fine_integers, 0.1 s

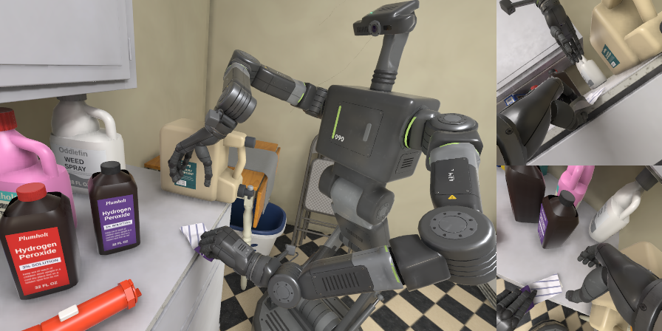R 564 -74 1057, 1 11 -99, 70 -71 -7, 70, tips 15 4 125, 21 89 125, 4 90 125, -12 90 122, -28 92 108. L 555 18 911, 41 -71 -57, -29 50 -82, 4, tips 16 -32 124, 16 -59 126, 6 -44 74, -10 -40 66, -21 -39 59. Camera 765 478 1349, -51 -77 -38, -85 51 11
56365,-7413,105656,-28180,-11591,-783,6983,1511,449,12472,2070,8914,12513,386,8950,12490,-1242,8985,12169,-2772,9158,10841,55515,1791,91138,-6776,25014,-13009,408,1567,-3211,12407,1609,-5872,12574,623,-4366,7431,-961,-4032,6567,-2107,-3925,5946

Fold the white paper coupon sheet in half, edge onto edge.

56364,-7411,105668,-28180,-11592,-786,7047,1519,436,12470,2139,8996,12578,395,8990,12538,-1245,8947,12169,-2786,9174,10792,55418,1949,91615,-6770,25012,-13010,0,1461,-3422,12400,1609,-5272,12574,617,-4364,7462,-962,-4030,6573,-2082,-3929,5957
